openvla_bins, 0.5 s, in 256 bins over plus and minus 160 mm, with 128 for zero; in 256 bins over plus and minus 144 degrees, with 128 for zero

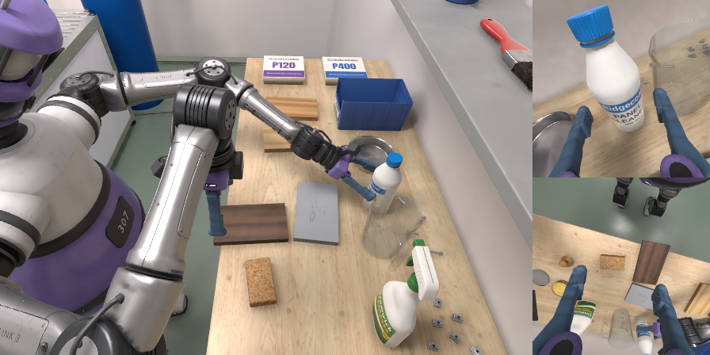R -83 48 605, 0 66 75, 3 -75 66, 100. L 288 10 901, 86 48 15, -29 72 -63, 94. Camera 779, 0 -66 -75

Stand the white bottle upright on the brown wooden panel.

128 128 128 128 128 128 255 156 138 127 128 128 128 240
